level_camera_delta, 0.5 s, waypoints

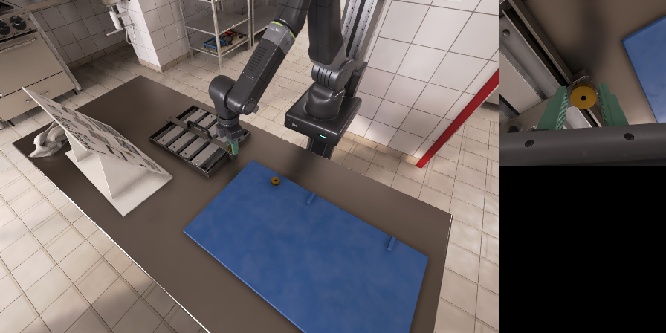R -75 582 562, 0 100 0, 47 0 -88, 36. Base. Camera 1510, -2 78 63, 100 2 0

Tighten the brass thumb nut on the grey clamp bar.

R500500500500501500464 B500500500
